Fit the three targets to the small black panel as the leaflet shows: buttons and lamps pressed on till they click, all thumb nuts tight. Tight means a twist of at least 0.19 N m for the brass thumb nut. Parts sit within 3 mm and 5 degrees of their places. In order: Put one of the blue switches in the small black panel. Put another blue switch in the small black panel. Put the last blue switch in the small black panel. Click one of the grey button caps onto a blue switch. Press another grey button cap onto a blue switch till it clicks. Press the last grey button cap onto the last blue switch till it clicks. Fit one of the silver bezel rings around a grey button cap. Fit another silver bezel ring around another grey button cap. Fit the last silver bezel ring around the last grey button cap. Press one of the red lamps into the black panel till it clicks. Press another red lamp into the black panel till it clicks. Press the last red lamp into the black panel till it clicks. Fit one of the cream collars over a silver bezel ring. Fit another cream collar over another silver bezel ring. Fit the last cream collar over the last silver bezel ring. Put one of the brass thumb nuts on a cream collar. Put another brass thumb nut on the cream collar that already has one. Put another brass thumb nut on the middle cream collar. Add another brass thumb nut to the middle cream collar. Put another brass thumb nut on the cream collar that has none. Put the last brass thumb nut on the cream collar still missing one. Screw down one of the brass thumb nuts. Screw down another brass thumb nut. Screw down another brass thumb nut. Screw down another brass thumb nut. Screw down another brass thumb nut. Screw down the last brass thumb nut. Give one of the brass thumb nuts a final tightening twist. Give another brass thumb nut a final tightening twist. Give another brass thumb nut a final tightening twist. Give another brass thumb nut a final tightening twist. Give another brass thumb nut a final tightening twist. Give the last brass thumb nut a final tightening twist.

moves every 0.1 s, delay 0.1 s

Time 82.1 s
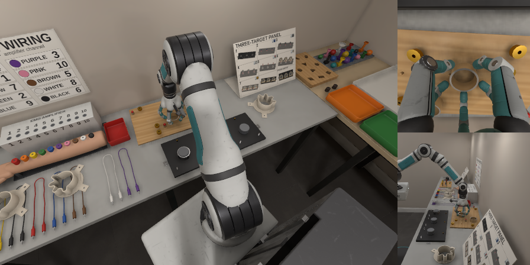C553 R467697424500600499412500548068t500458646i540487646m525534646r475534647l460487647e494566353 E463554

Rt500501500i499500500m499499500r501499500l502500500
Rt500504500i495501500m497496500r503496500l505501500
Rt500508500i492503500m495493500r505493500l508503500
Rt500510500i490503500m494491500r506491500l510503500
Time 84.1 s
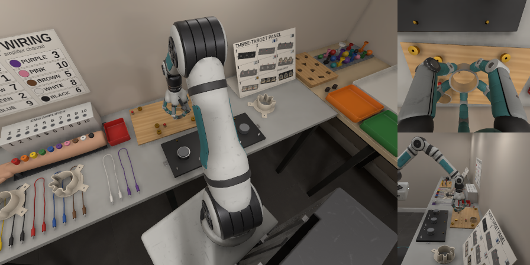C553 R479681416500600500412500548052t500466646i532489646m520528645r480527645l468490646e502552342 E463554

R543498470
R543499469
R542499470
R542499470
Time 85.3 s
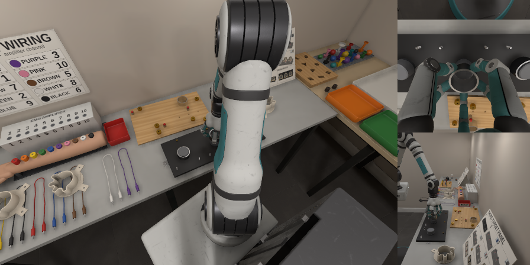C553 R520686386500600500412500548052t500466646i532489646m520528645r480527645l468489646e520540328 E463554

hold
hold
hold
R500501500500500499500
R499503500
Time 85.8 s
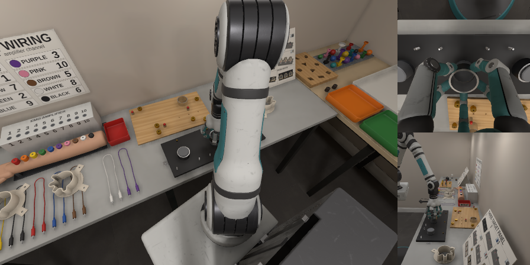C553 R520687387500600500412500548052t500466646i532489646m520528645r480527645l468489646e520541329 E463554

R499505500
R500508500
R501513499499500500500
R501515499
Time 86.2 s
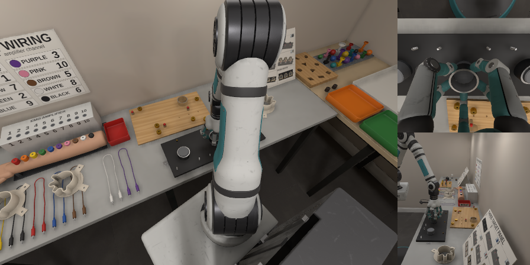C553 R520690387501600499412501548052t500466646i532489646m520528645r480527645l468489646e519543332 E463554

R500514499m490482492r511485492l521504491
R500510499
R500505499
hold
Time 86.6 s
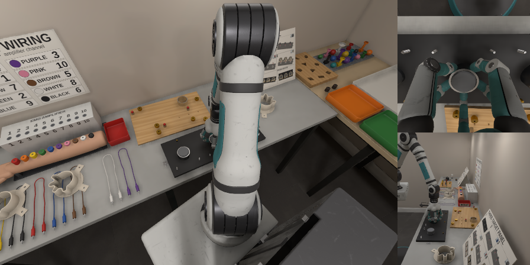C553 R520696387501600499412501548052t500466646i532489646m520528645r480527645l468489646e519545336 E463554

hold
Rt500511496i485506494m492487495r509489495l516503494
Rt500504499i495502499m497495499r503496499l506501499
Rt500499500i501500500m501500500r500501500l499500500
hold
R501500499t500499500m500500499r500501500
Ri500500499m500501500r499500500l500499500
Rt500497500i502499500m501502500r498502500l498499500
Rt500496500i504499500m502503500r497503500l496498500
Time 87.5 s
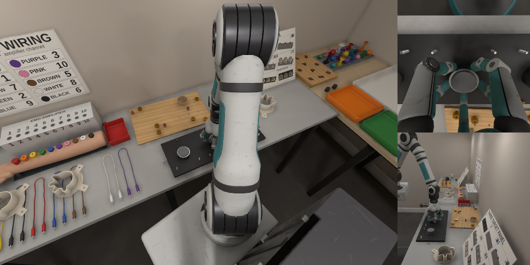C553 R520696387501600499412501548056t500463646i535488646m521530646r479529646l466489646e519545336 E463554

hold
Ri503499500m502502500r498503500l496499500
Rt500499500i502500500
Rt500499500m501501500r499502500
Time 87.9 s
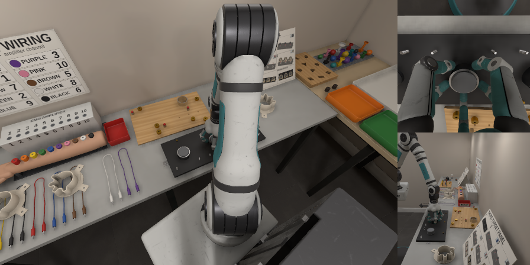C553 R520696387501600499412501548066t500459646i539487646m524533646r476533646l461487646e519545336 E463554

hold
Ri501500501m501501501
Rt500499501r499501501
R500497499
R500486500
R499474502
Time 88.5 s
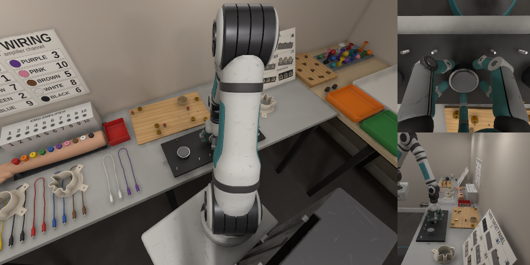C553 R520692387501600499412501548068t500458647i540487647m525534647r475534647l461487646e519544334 E463554

R491469514
R482472528
R475483540
R472494545
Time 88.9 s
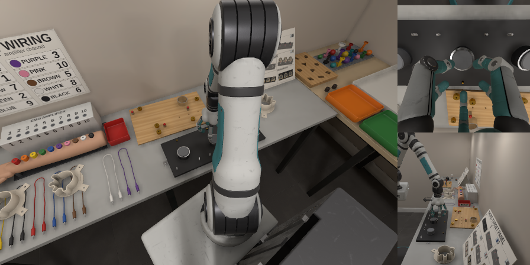C553 R513683398501600499412501548068t500458647i540487647m525534647r475534647l461487646e516543333 E463554

R471499547
R471499547501500501500
R471499546
R472499546
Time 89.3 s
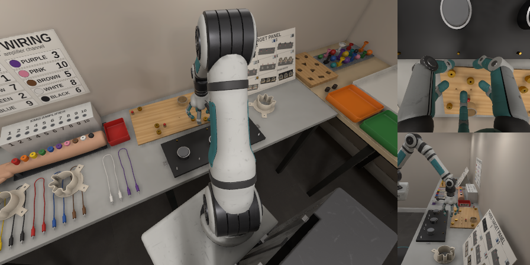C553 R499682421501600499412501548068t500458647i540487647m525534647r475534647l461487646e511551344 E463554

R471499546
R471499546
R471500546
R472500546
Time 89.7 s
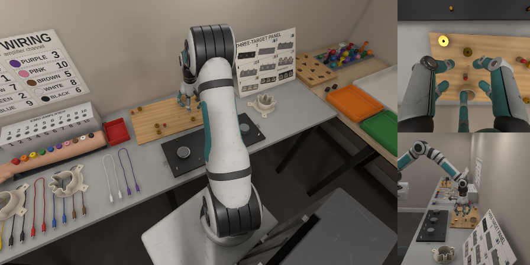C553 R488683438501600499412501548068t500458647i540487647m525534647r475534647l461487646e505565355 E463554

R474501541
R478502535
R485507524502500501500
R492510513
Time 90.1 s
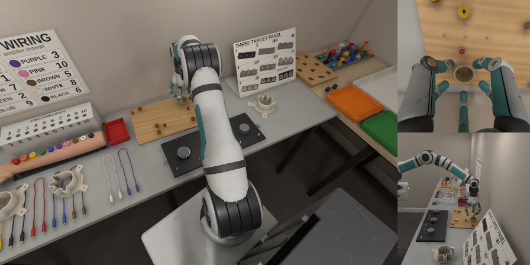C553 R478685453500600499412501548068t500458647i540487647m525534647r475534647l461487646e501580363 E463554

R497507505
hold
hold
hold
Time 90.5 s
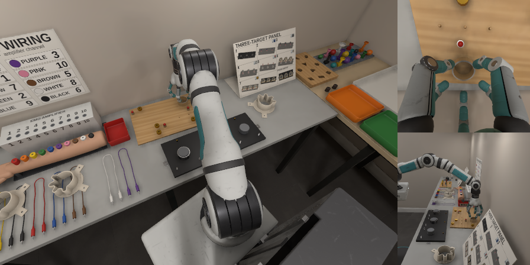C553 R477687455500600500412500548068t500458647i540487647m525534647r475534647l461487646e500582365 E463554

hold
R501506499
R501514499
R501519499
R501519499
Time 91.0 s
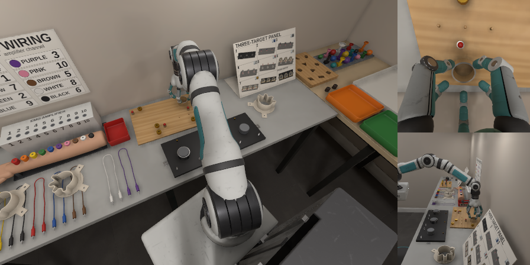C553 R477691455500600500412500548068t500458647i540487647m525534647r475534647l461487646e500585366 E463554

R501514499
R501509499
hold
R500500499
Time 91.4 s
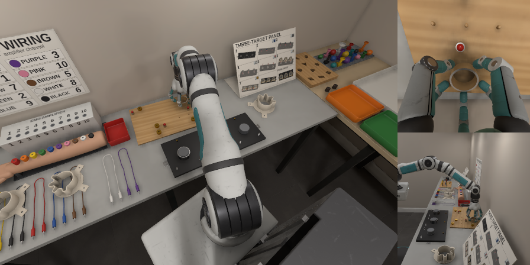C553 R477697455500600500412500548068t500458647i540487647m525534647r475534647l461487646e500587367 E463554

Rt500503500i498501500m499498500r502498500l501501501
Rt500506500i494502500m497496500r504495500l504502501
Rt500509500i491503500m495493500r506493500l508503500
Rt500506500i494502500m497496500r503495500l506502500
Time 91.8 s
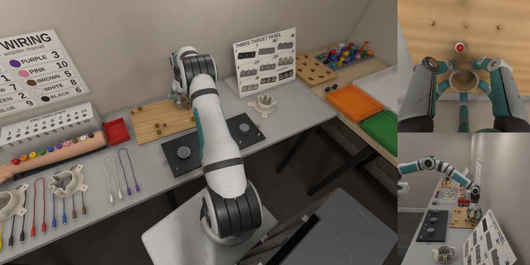C553 R477697455500600500412500548059t500463647i536489647m522531647r478530647l464488647e500587367 E463554

Ri494502500m497496500r503495500l506502500
Rt500504498i495501498m497496498r503496498l504501498
Rt500511496i487504495m492489495r509489495l512504495
Rt500517493i479507490m487482491r513482490l520506491
Rt500518493i476508489m485480490r515480489l522507490
hold
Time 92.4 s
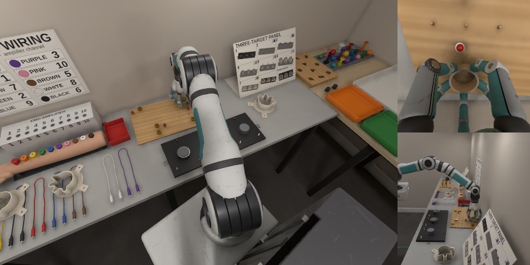C553 R477697455500600500412500548052t500466647i532490646m520528646r480528647l468490646e500587367 E463554

Ri478507489
Rt500517493m486481490l522506490
Ri478507490
R500497499
R500486499
R502473498
R511463492
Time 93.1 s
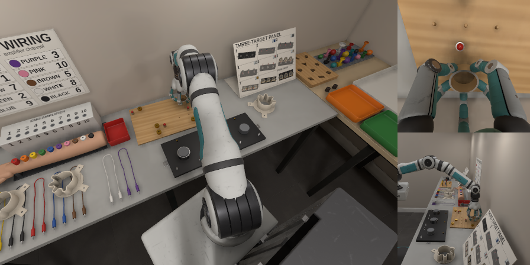C553 R477691455500600500412500548052t500466647i532490646m521528646r480528646l468490646e500584365 E463554

R523463485
R535474477
R543488472
R546496470
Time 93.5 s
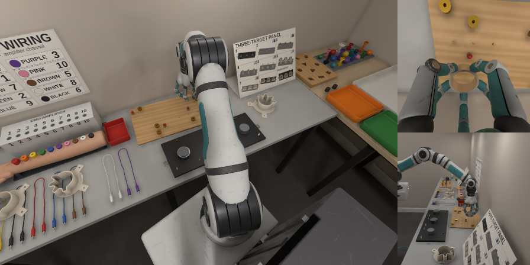C553 R491680446500600501412499548052t500466647i532490646m521528646r480528646l468490646e507568358 E463554

R547498469
R547499469
R547499469
R547499469
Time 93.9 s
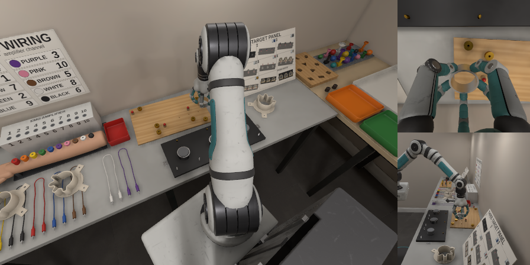C553 R511680433499600501412499548052t500466647i532490646m521528646r480528646l468490646e516557351 E463554

R547499469
R546499469
R546498470
R547498469r516481489l522505490
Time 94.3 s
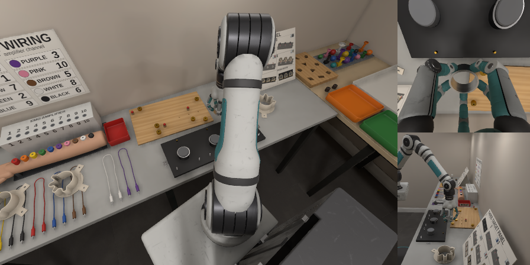C553 R531680420499600501412499548052t500466647i532490646m521528646r480528646l468490646e525551343 E463554

R547499469
R545500470
R542501472
R534506477
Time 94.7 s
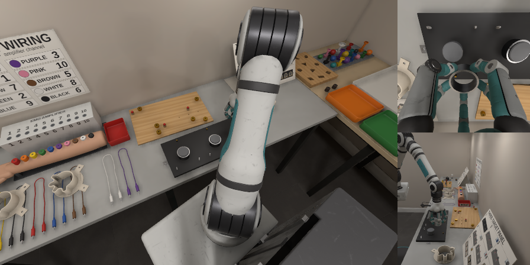C553 R553681407499600501412499548052t500466647i532490646m521528646r480528646l468490646e532547337 E463554

R524511484
R512513491
R503512497
R500507499
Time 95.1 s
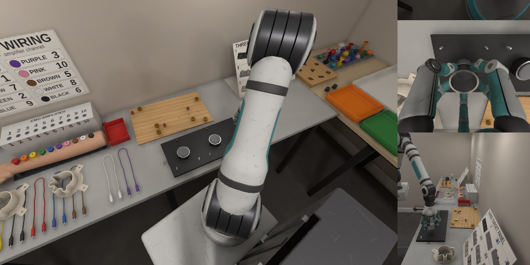C553 R557686404500600500412499548052t500466647i532490646m521528646r480528646l468490646e536548338 E463554

hold
hold
hold
R499500499
R499502499
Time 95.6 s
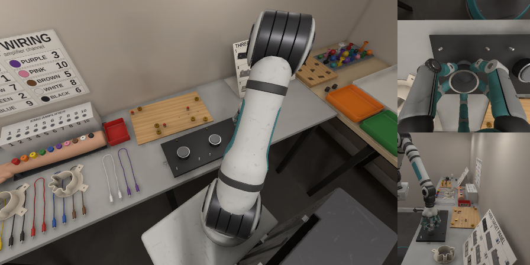C553 R557687404500600500412500548052t500466647i532490646m521528646r480528646l468490646e536549338 E463554

R499506499
R500510499
R500513499i478508490m485482490
R500515499
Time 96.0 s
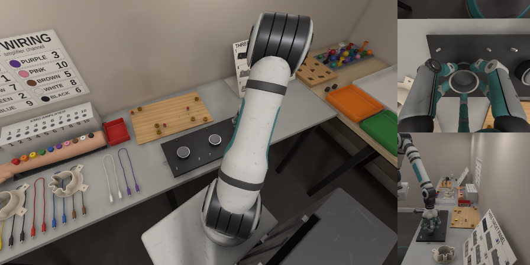C553 R557691404500600500412500548052t500466647i532490646m521528646r480528646l468490646e537551341 E463554

R500514500
R500510500
R500504499
R500500499
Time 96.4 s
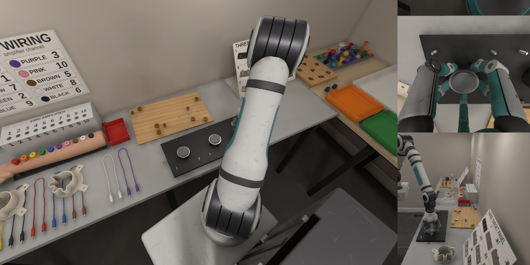C553 R557696404500600500412500548052t500466647i532490646m520528646r480528646l468490646e538553344 E463554

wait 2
Rt500509497i489504496m492490496r509490496l511503496
Rt500501500i499500500m500499500r500499500l501500500
Rt500499500i501500500m500501500r500501500l499500500
hold
Rt500499500m500500499r500500499
Ri501500500m500501500r500501500l499500500
Rt500495500i505498500m503504500r497504500l496498500
Rt500492499i508497499m504506500r496506500l493497500
Rt500494500i506498500m504505500r497505500
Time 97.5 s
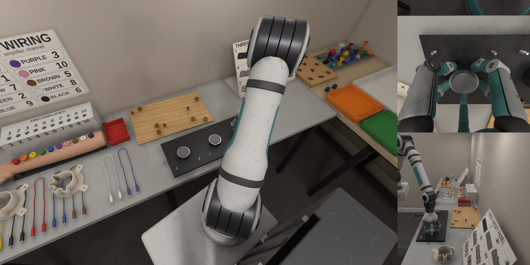C553 R557696404500600500412500548061t500462647i536489647m523532647r477531647l464489646e538553344 E463554

Ri503499500m501502500r499502500l497499500
hold
Rt500501500m499499500
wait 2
R500486499
R497473500500499500500t500502500i498500500m499498500r501498500l501500500
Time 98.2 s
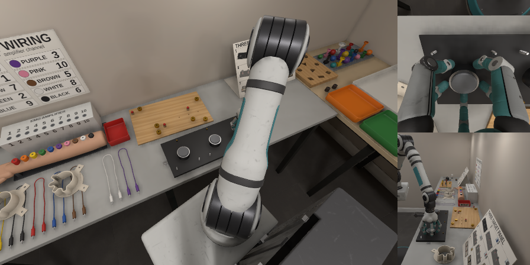C553 R557696404500600500412500548068t500458647i540487647m524534647r475534647l460487646e537552342 E463554

R483468502500498500500t500506500i495501500m497496500r503495500l505501500
R467472505500496500500t500509500i492502500m495493500r505493500l508502500
R455482508500495500500t500511500i490503500m494491500r506491500l510503500
R449492509500495500500t500511500i489504500m493490500r507491500l511504500
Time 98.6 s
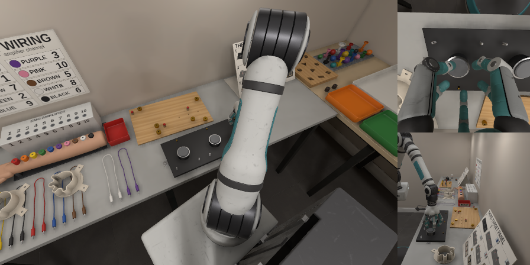C553 R548683406500600501410500545056t500465647i535488647m521530647r478529647l465488647e530547337 E463554

R447498509499495500500t500511500i488504500m493490500r507490500l511504500
R446499510500495500500t500506500i489504500m494491500r507491500l511504500
R446500510500495501500t500506500i495502500m497496500r504495500l505502500
R447500510500494501500i495502500m497496500r503496500l505502500
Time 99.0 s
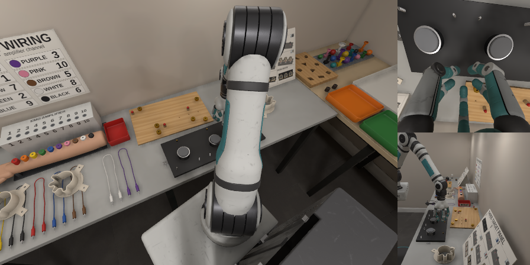C553 R525682410501600500407501538032t500476647i523493647m514519647r486519647l477493647e520547339 E463554

R447499510500494501500t500506498i494502497m496495497r504495497l506502497
R447499509500495501500t500501500i498501500m499499500r501499500l502500500
R447499510500495501500l501500500
R447499510501495501500m501501501
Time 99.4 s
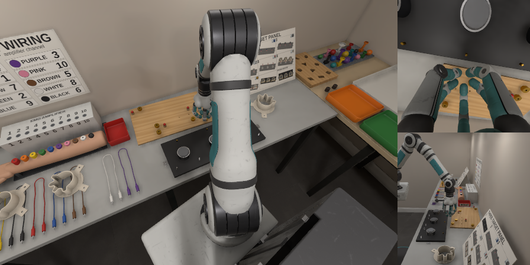C553 R499683415501600499404501529024t500480647i519494646m512516646r489516646l481494646e510550342 E463554

R447499510501495501500r499501500
R448499510500494500500
R448499510500494500500
R447499510500495501500
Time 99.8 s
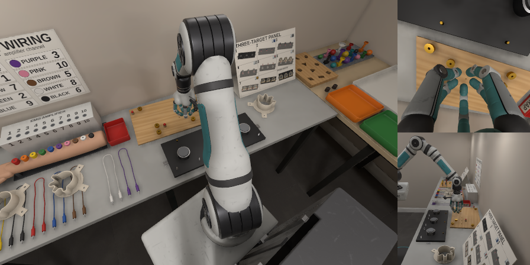C553 R478683420501600500402501522025t500479647i520494647m512517647r488517647l480494646e500555345 E463554

R447499509500495501500
R447499510500495501500
R448499510501495501500
R448500510501494501500
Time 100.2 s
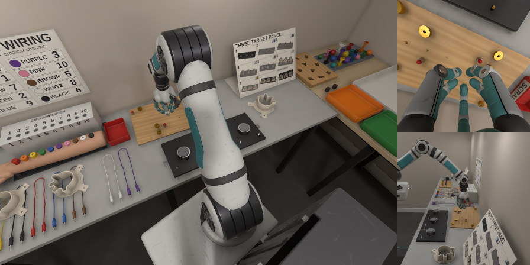C553 R455682424501600500401501514025t500479647i520494647m512517647r488517646l480494646e489563349 E463554

R447500510500494501500
R447499510500495500500
R448499510500495500500
R449500510500495501500
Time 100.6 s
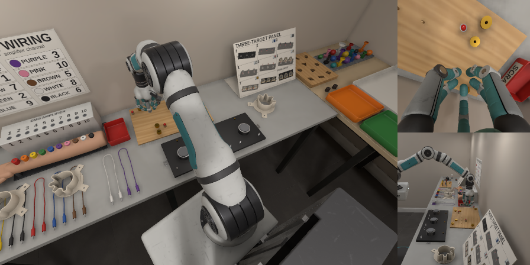C553 R432683429501600500400501506025t500479647i520494647m512517647r488517646l480494646e478576352 E463554

R454501509501495501500
R460502507501496501500
R473507505500497501500
R486511503500497501500
